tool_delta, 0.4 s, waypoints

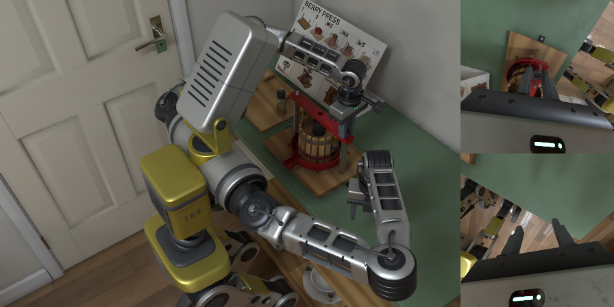R 262 1047 746, 0 100 0, 97 0 -26, 58. L 248 996 1016, 0 100 0, -78 0 -63, 20. Base. Camera 1198, -7 72 69, 100 9 0

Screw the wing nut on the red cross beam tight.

R500500500500500499500 L500498500500501522480 B500500500
